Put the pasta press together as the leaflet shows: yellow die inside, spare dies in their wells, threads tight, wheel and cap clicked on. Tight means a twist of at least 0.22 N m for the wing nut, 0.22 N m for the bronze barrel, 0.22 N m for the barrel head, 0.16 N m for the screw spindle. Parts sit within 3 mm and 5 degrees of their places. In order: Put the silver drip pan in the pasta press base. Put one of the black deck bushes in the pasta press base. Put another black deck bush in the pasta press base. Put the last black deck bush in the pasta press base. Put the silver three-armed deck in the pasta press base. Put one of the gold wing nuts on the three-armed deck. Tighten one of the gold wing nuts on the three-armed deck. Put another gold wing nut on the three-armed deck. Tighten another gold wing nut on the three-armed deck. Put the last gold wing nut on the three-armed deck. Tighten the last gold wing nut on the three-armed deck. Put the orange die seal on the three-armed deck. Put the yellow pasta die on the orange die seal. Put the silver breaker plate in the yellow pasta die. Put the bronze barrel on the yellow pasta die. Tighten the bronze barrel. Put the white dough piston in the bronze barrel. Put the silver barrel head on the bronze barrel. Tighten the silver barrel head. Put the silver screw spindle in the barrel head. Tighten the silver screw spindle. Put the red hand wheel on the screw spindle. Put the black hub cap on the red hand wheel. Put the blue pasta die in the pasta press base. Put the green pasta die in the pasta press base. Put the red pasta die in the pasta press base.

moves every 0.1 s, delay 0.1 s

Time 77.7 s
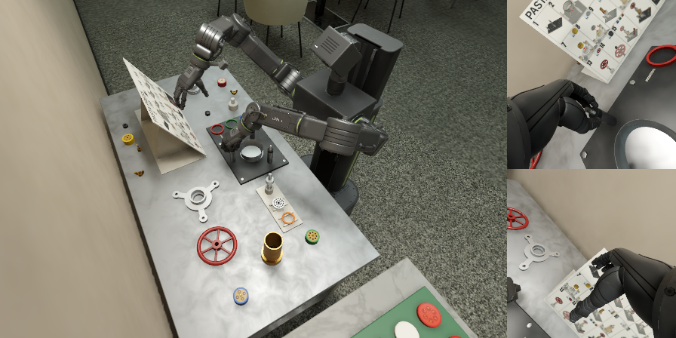C554 R450660439500600499422500437081t513490603i518589604m503589605r489590602l476588586e483644523 L480709429499600500599501515015t511473604i520446605m505446605r491464547l482464542e560646386

hold
L502503500
L503502501
L503501499
L502500499
hold
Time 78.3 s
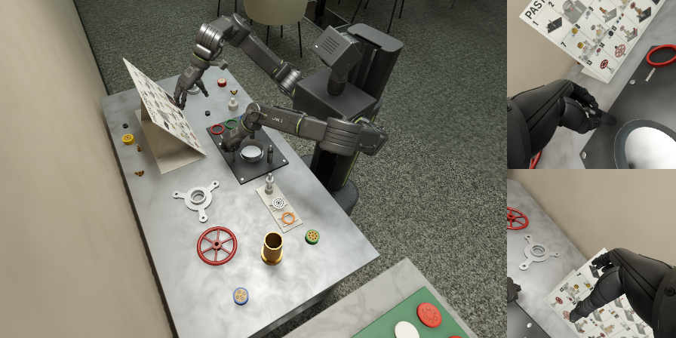C554 R450660439501600499422500437081t513490603i518589604m503589605r489590602l476588586e483644523 L480710429499600500599501515015t511473604i520446605m505446604r491464547l482464542e560646386

L501501499
hold
L502502499t503488496m500505498
L503501499
L503500498
hold
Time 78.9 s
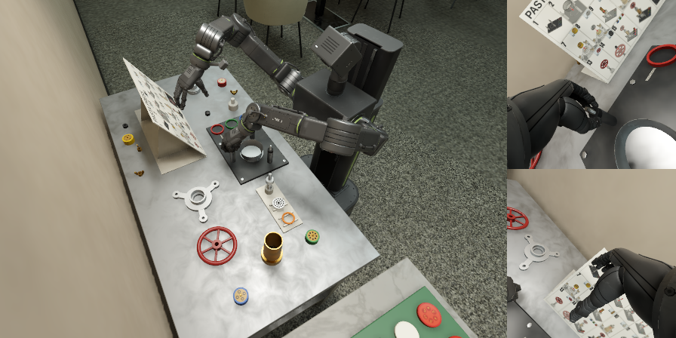C554 R450660439500600499422500437081t513490603i518589604m503589605r489590602l476588586e483644523 L480710429499600500599501515015t512473604i520446605m505446604r491464547l482464542e560647385

L502499498
L501498500
L501499500t501490497i499509497
L501501500
